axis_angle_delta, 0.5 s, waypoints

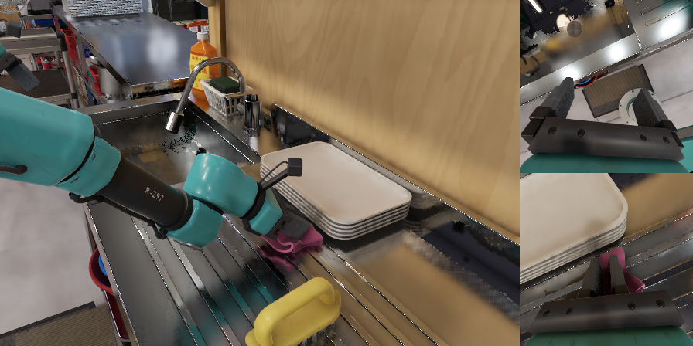R 890 -236 886, 79 -18 -59, -23 -97 0, 15. L 469 199 1061, 53 -11 -84, -48 -86 -18, 94. Camera 549 -742 1337, 40 77 -49, 89 -45 1

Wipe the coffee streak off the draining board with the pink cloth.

right position: -0.2 3.9 -0.3; rotation: -0.06 0.13 0.99 2.4; gripper: 0.8
left position: 0.0 0.0 0.0
